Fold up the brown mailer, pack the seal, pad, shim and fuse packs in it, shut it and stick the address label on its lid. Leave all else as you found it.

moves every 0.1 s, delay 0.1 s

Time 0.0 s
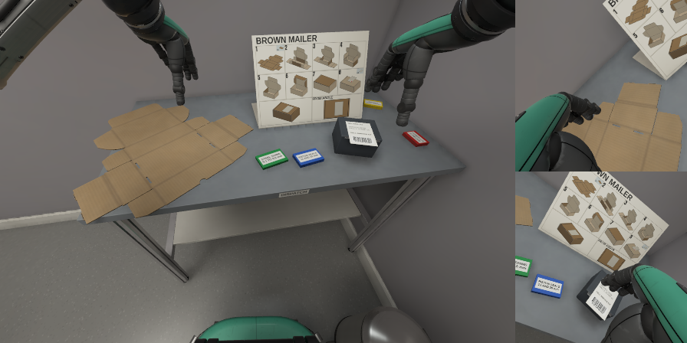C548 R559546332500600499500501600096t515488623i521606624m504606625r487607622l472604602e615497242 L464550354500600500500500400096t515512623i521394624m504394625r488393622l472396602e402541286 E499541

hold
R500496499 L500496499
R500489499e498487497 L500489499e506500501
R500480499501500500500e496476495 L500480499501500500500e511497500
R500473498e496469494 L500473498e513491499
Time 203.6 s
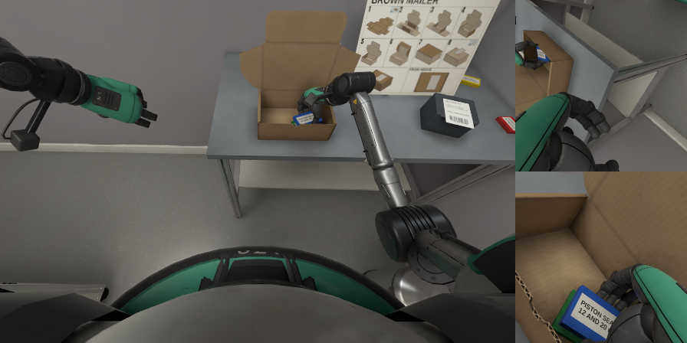C560 R543624370500600500462500592050t515514624i521579625m504579625r487579622l472576609e571594269 L425589339469573561409459502034t515478624i524429625m506428625r490460566l478460559e372534245 E500557

Rt500499500i500501500m500501500r500501500l500501500
R500500500t500499500l500502500
Rt500499500i500502500m500502500r500502500l500503500
Rt500498500i500503500m500503500r500503500l500503500
Rt500497500i500504500m500504500r500504500l500504500
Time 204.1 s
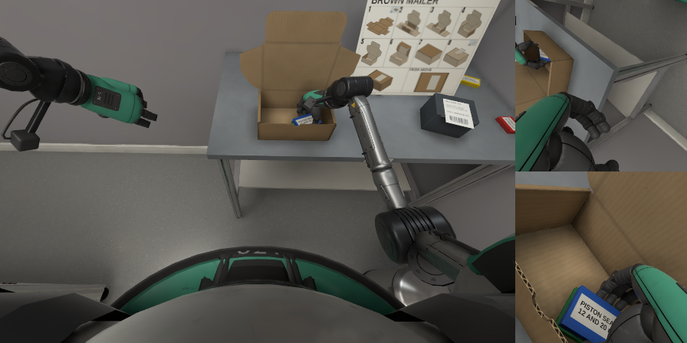C560 R543626370500600500461500592054t515512624i521581625m504581625r487580622l472578609e571594268 L425589339469573561409459502034t515478624i524429625m506428625r490460566l478460559e372534245 E500557

Rt500497500i500502500r500504500l500504500
Ri500501500l500507500
hold
hold
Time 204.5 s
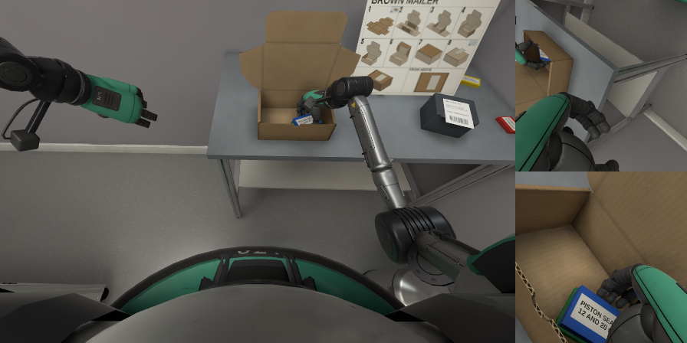C560 R543626370500600500461500592061t515509624i521584625m504584625r487585622l472584609e571594268 L425589339469573561409459502034t515478624i524429625m506428625r490460566l478460559e372534245 E500557

Rt500501500
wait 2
R500480500
R501460499
R502449498
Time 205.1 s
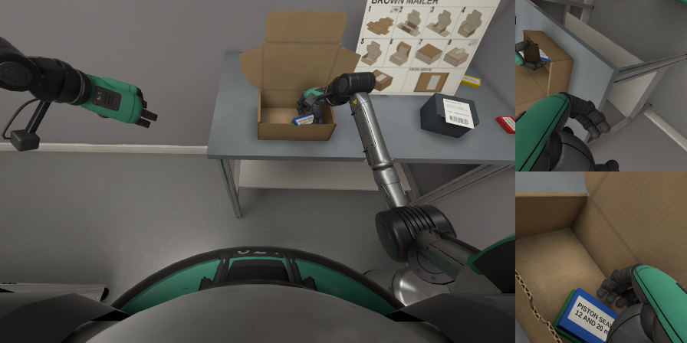C560 R543620370500600500462500592060t515509624i521584625m504584625r487585622l472587609e571594269 L425589339469573561409459502034t515478624i524429625m506428625r490460566l478460559e372534245 E500557

R504452494500499500500
R509457485500493500500
R516464475500486500500t500497500i500503500m500503500r500502500l500503500
R521472467499482500500t500492500i500508500m500508500r500507500l500507499
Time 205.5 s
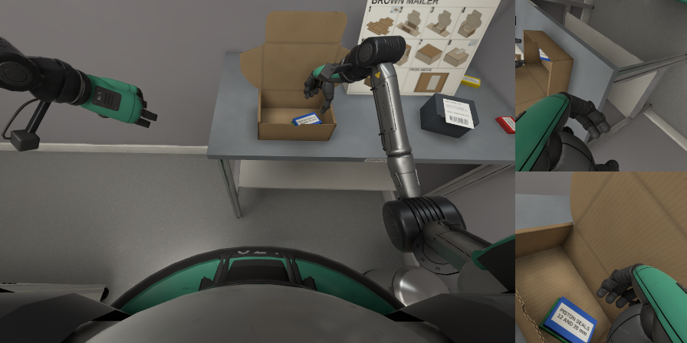C560 R546601366500600501456500590060t515509624i521584625m504585625r487585622l472587609e574591272 L425589339469573561409459502034t515478624i524429625m506428625r490460566l478460559e372534245 E500557

R522479465499482500500m500507500r500507500
R515489476499488500500
R506497490l500502499
hold
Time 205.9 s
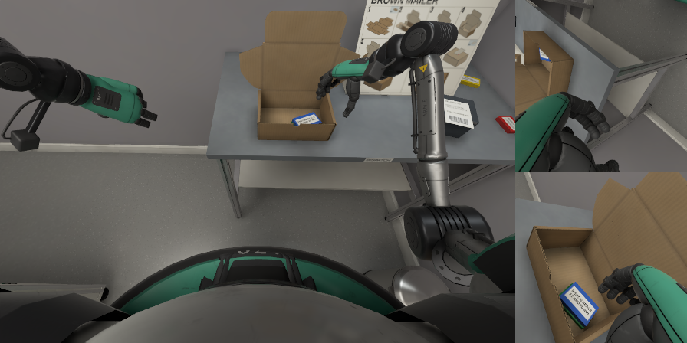C560 R552594355500600501439500580075t515502625i521592625m504592625r487592622l473592608e582591268 L425588339469573561409459502034t515478624i524429625m506428625r490460566l478460559e372534245 E500557

hold
hold
hold
R500499500
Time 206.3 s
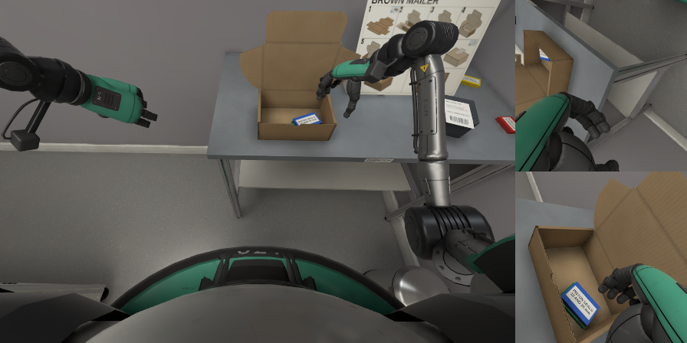C560 R552594354500600500439500579076t515502624i521592625m504592625r487592622l473590609e582591268 L425589339469573561409459502034t515478624i524429625m506428625r490460566l478460559e372534245 E500557

R497496502502498501500
R491492506505495502500e504497502
R485486509508491504500e510493503
R480481511511488506500e516489504
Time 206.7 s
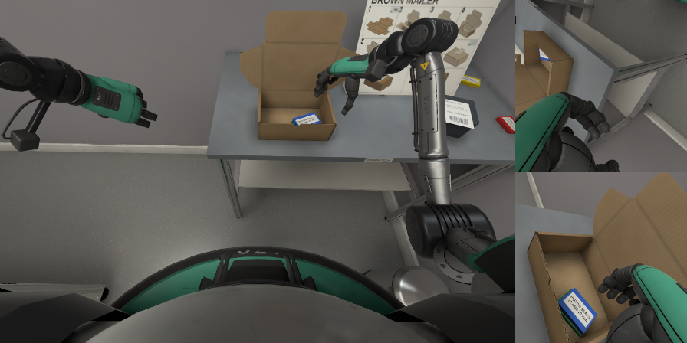C560 R550592356498600504435496576076t515502624i521592625m504592625r487592622l473590609e582590269 L425589339469573561409459502034t515478624i524429625m506428625r490460566l478460559e372534245 E500557

R475475511514487509500e520486504
R472471510515486512500e524483504
R471467508515485514500e526479504
R473465506514487517500e528476503
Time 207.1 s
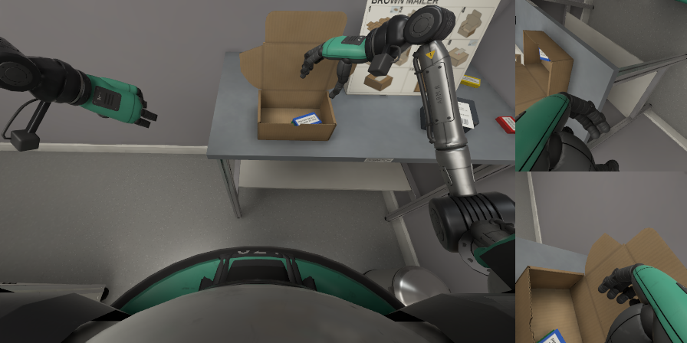C560 R540583361486597519425477562076t515501624i521592625m504592625r487592622l473590609e590584271 L425589339469573561409459502034t515478624i524429625m506428625r490460566l478460559e372534245 E500557

R478462506513490519500e529474501
R485462507511494521500e529472498
R495462509509498522500e529470496
R506463512507503523500e528470493
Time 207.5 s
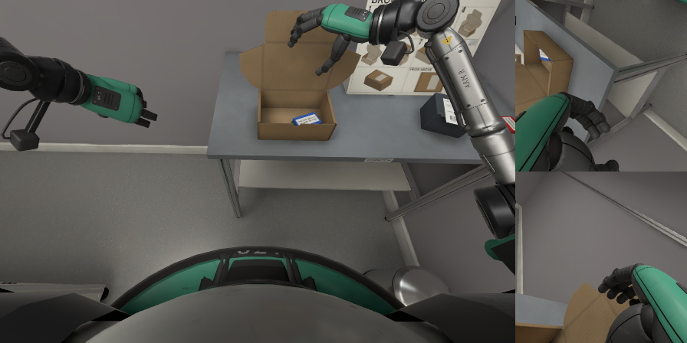C560 R530566365456583534428445543076t515501624i521592625m504592625r487592622l473590609e602573272 L425588339469573561409459502034t515478624i524429625m506428625r490460566l478460559e372534245 E500557

R517466516505509522500e526471490
R527469520503513521500e523472489
R536474523502516519500e520474488
R542480523501518516500e518477487
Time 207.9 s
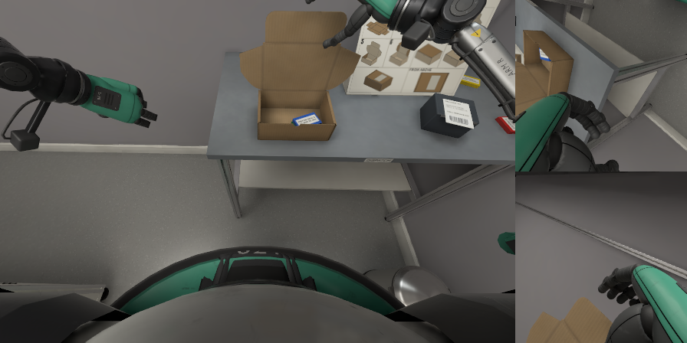C560 R537552372440565546454424547076t515501624i521592625m504592625r487592622l473590609e612561268 L425589339469573561409459502034t515478624i524429625m506428625r490460566l478460559e372534245 E500557

R543484521500518513500e515480488
R540489517499516511500e511484490
R534493513499514508500
R525496509499510505500
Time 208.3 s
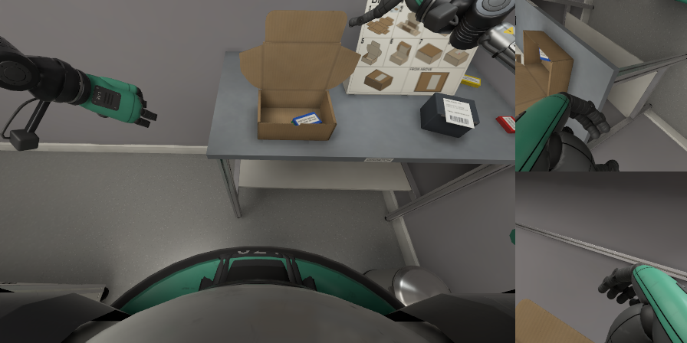C560 R555545381442554561481418555076t515501624i521592625m504592625r487592622l473590609e618552263 L425588339469573561409459502034t515478624i524429625m506428625r490460566l478460559e372534245 E500557

R514498504499506503500
hold
hold
hold
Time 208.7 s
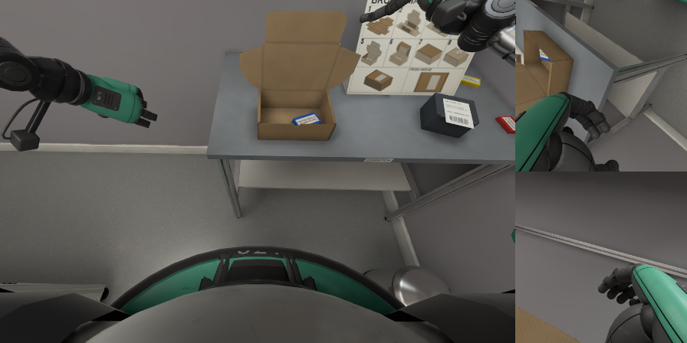C560 R560545383445553564488418557076t515501624i521592625m504592625r487592622l473590609e620550261 L425589339469573561409459502034t515478624i524429625m506428625r490460566l478460559e372534245 E500557

R500500500
hold
R503498500500501500500
R509495499501503501500
R517491498501507503500
R526489496500510504500
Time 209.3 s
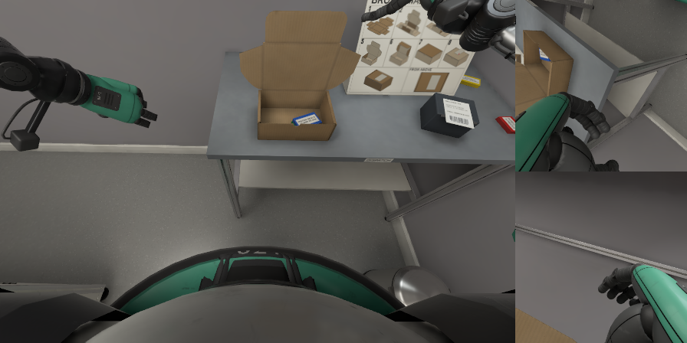C560 R562544383446552566489418556076t515501624i521592625m504592625r487592622l473590609e620550260 L425589339469573561409459502034t515478624i524429625m506428625r490460566l478460559e372534245 E500557

R535487494499514505500
R545489492498518505500e512476476
R555493488496522505500e512477468
R563501483492526505500
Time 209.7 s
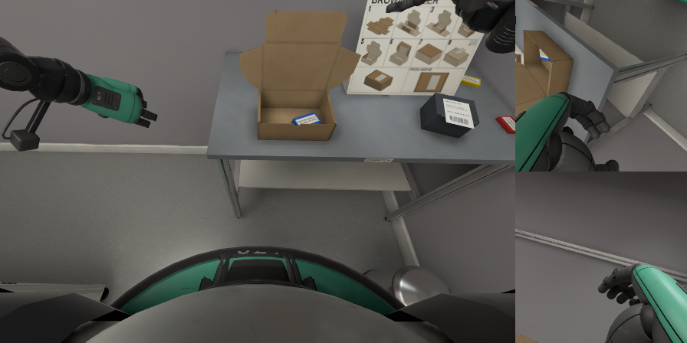C560 R576539381456549575506418557076t515501624i521592625m504592625r487592622l473590609e625542252 L425589339469573561409459502034t515478624i524429625m506428625r490460566l478460559e372534245 E500557

R570507476490530505500
R575516466486532505500
R578525454481534505500e502471453
R580536440476536507500e497472453
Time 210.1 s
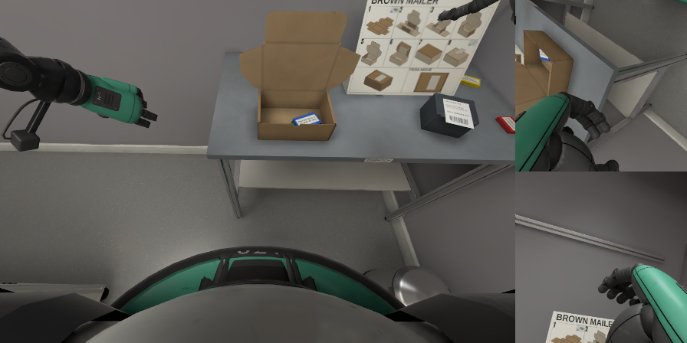C560 R606542371484558580537428559076t515501624i521592625m504592625r487592622l473590609e628531236 L425589339469573561409459502034t515478624i524429625m506428625r490460566l478460559e372534245 E500557

R582550424473540511500e493474452
R578559407471544515500e489475454
R566559394472545517500e486479456
R548553389473542517500e484482459
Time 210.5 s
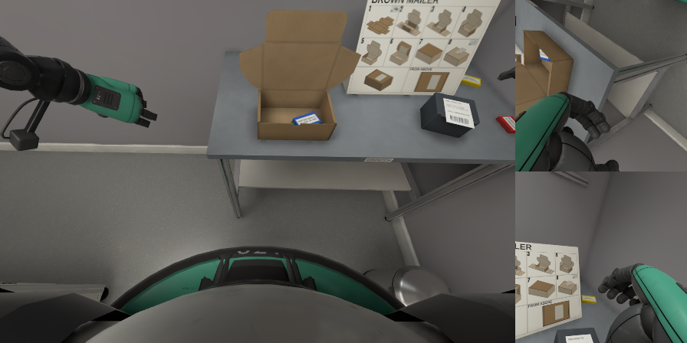C560 R639561339512582555577457547076t515501624i521592625m504592625r487592622l473590609e625519217 L425588339469573561409459502034t515478624i524429625m506428625r490460566l478460559e372534245 E500557

R530545392475538517500e484486464
R514535402477533515500e485490471
R503526417480527513500e486491477
R497518436484521511500e489493483
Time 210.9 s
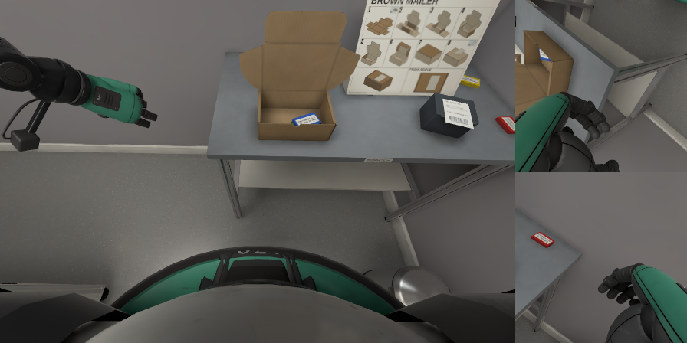C560 R653581293510598517599489506076t515501624i521592625m504592625r487592622l473590609e618513201 L425589339469573561409459502034t515478624i524429625m506428625r490460566l478460559e372534245 E500557

R495510457489514508500e492496489
R497505478494507504500
hold
hold
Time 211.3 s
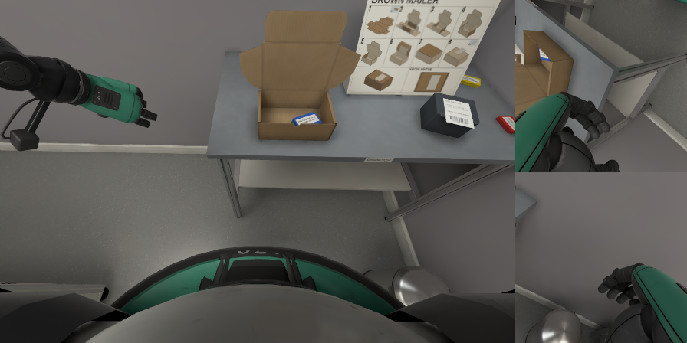C560 R651586272500600501599500485076t515501624i521592625m504592625r487592622l473590609e614511195 L425588339469573561409459502034t515478624i524429625m506428625r490460566l478460559e372534245 E500557

hold
hold
hold
hold
B503497502
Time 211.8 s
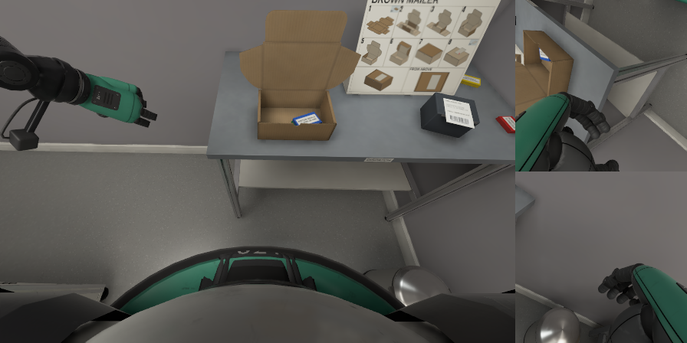C560 R651586272500600500599500485076t515501624i521592625m504592625r487592622l473590609e614511195 L425588339469573561409459502034t515478624i524429625m506428625r490460566l478460559e372534245 E500557

B508490505
B515481509
B521472513
B528464517
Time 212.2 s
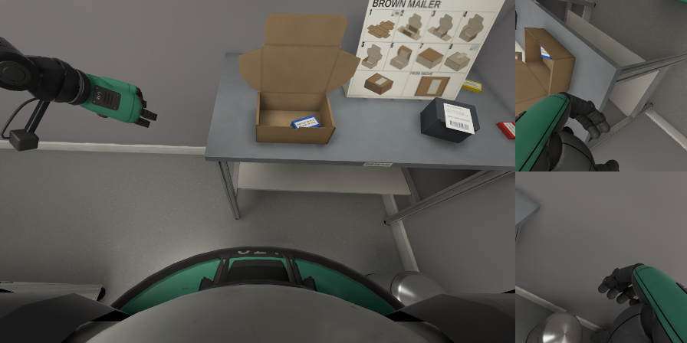C560 R651585273500600500599500485076t515501624i521592625m504592625r487592622l473590609e614511194 L425588340469573561409459502034t515478624i524429625m506428625r490460566l478460559e372534245 E500557

B533458520
B538453522
R500500501 B541449525
B544447526
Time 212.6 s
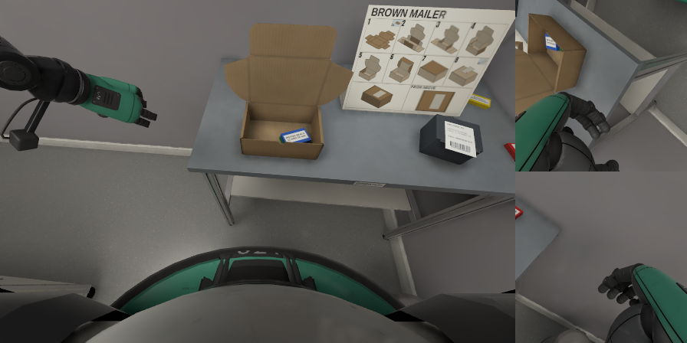C560 R651586272500600500599500485076t515501624i521592625m504592625r487592622l473590609e611511193 L425588339469573561409459502034t515478624i524429625m506428625r490460566l478460559e369534244 E500557

B545446527
B544445526
B542447526
B540451524
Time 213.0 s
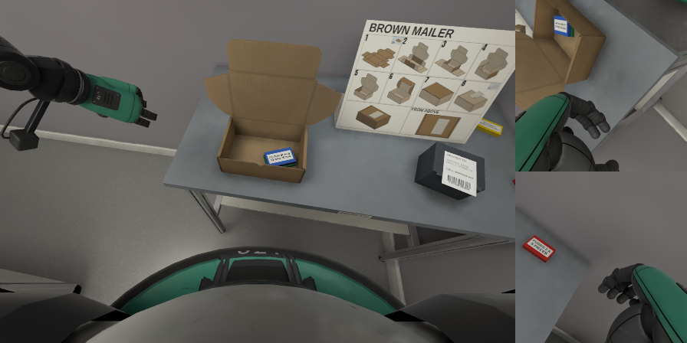C560 R651586272500600500599500485076t515501624i521592625m504592625r487592622l473590609e611511192 L425588339469573561409459502034t515478624i524429625m506428625r490460566l478460559e369534243 E500557

B536456522
B531461518
B525468515
B519477511
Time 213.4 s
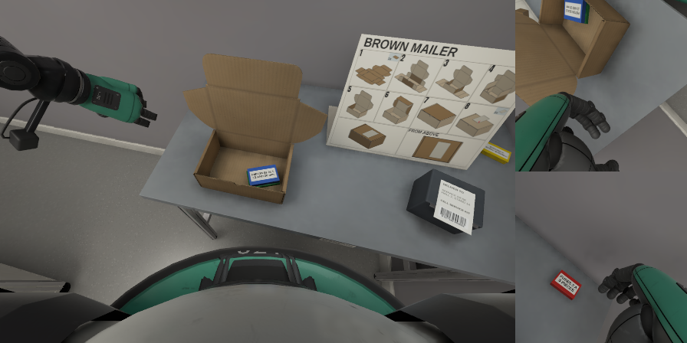C560 R650586272500600500599500485076t515501624i521592625m504592625r487592622l473590609e612511193 L425588339468573561409459502034t515478624i524429625m506428625r490460566l478460559e369534243 E500557

B511486507
hold
hold
hold
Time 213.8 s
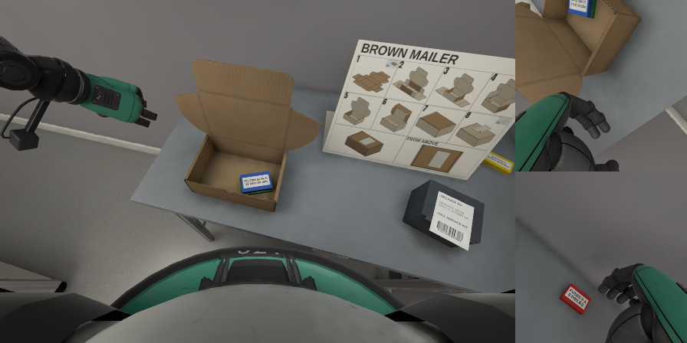C560 R650587272500600500599500485076t515501624i521592625m504592625r487592622l473590609e614511195 L425588339468573560409459502034t515478624i524429625m506428625r490460566l478460559e371534244 E500557

hold
hold
hold
hold
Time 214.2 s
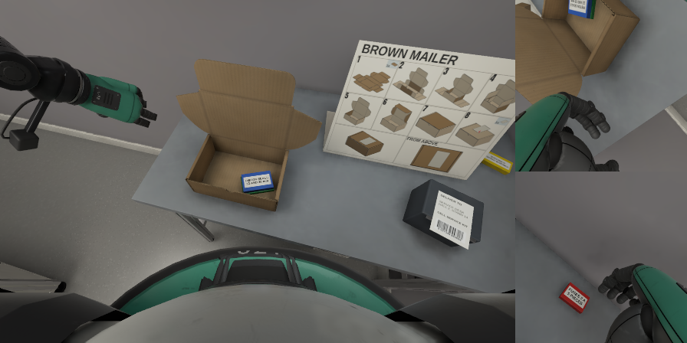C560 R651586272500600500599500485076t515501624i521592625m504592625r487592622l473590609e614511195 L425588339469573561409459502034t515478624i524429625m506428625r490460566l478460559e372534244 E500557

hold
hold
hold
R502502500i500499500m500499500l499500500
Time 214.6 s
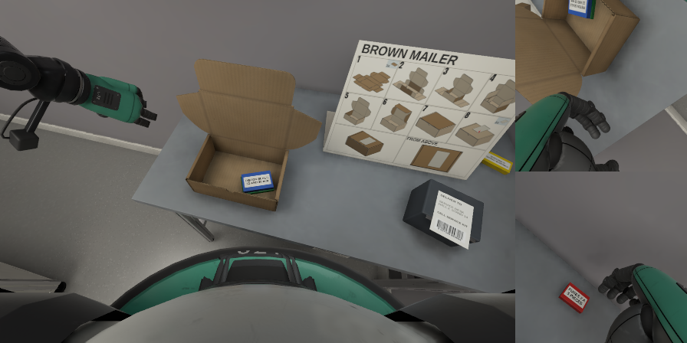C560 R651586272500600500599500485076t515501624i521592625m504592625r487592622l473590609e614511195 L425588339469573561409459502034t515478624i524429625m506428625r490460566l478460559e372534245 E500557

R513514499500501500500t500505500i500495500m500495500r500495500l499499500
R524526497500502500500
R529533495500503500500t500501500i500499500m500499500
R530534495500503500500t500506500i500497500m500498500
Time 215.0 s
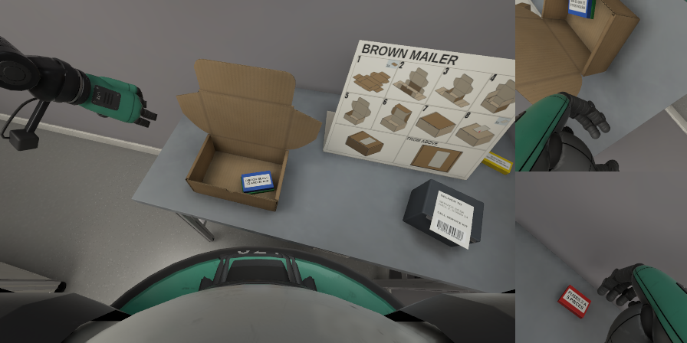C560 R657593271500600500599500484068t515505624i521588625m504588625r487588622l473586610e616512197 L425588339469573561409459502034t515478624i524429625m506428625r490460566l478460559e372534245 E500557

R530534495500503500500t500501500i500499500m500499500
R530533495500503500500t500504500i500497500m500498500
R530533495500504499500t500499500i500501500m501500500
R529531495500503499500m500501500
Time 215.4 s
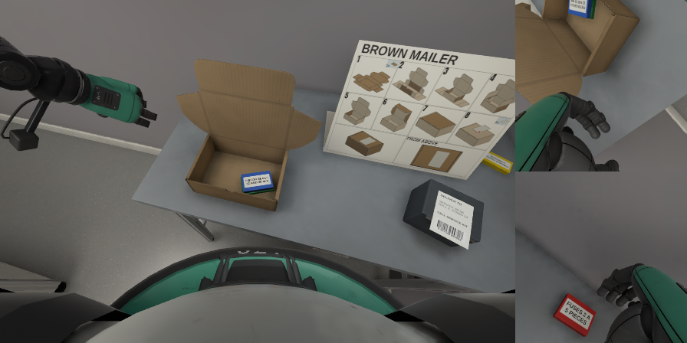C560 R669607269499600500598501479063t515508625i521586625m504587625r487588622l473586610e620515203 L425588339469573561409459502034t515478624i524429625m506428625r490460566l478460559e372534245 E500557

R519520497t500498500
hold
R500500499
hold
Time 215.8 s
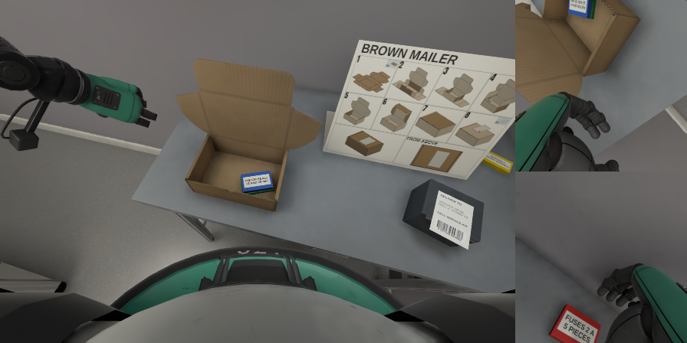C560 R675614268500600500597500478066t515507625i521587625m504588625r487588622l473586610e622518208 L425588339469573561409459502034t515478624i524429625m506428625r490460566l478460559e371534244 E500557

R499502500500501500500
R500513500
R501526500m500499500
R501532501
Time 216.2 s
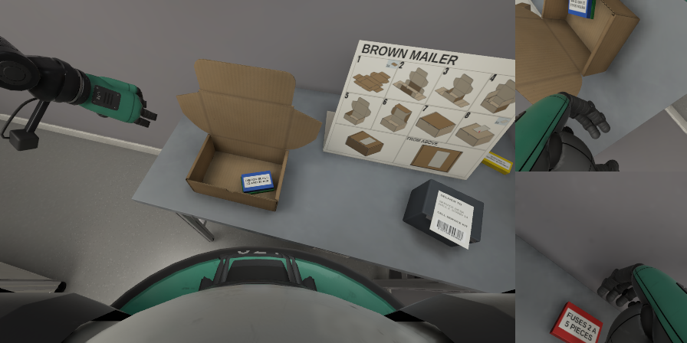C560 R675618268500600500597500477066t515507625i521587625m504588625r487588622l473586610e623519209 L425588339469573561409459502034t515478624i524429625m506428625r490460566l478460559e372534245 E500557

R500530500
R499519499
hold
R500500500
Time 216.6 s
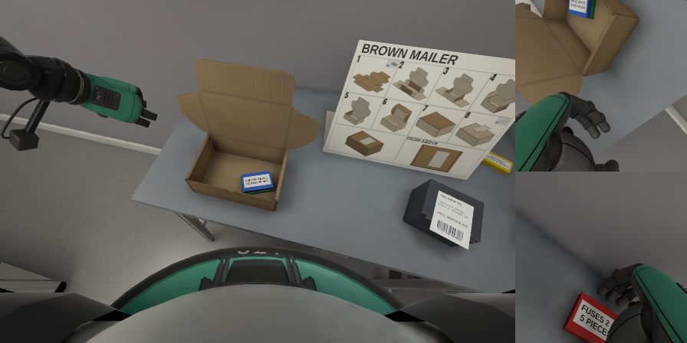C560 R675628268500600499597500477066t515507625i521587625m504587625r487588622l473586610e625523215 L425588339469573561409459502034t515478624i524429625m506428625r490460566l478460559e372534244 E500557

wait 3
R500500500
R500501500
hold
R499502500m500501500
Rt500502500i500497500m500497500r500497500l499502499
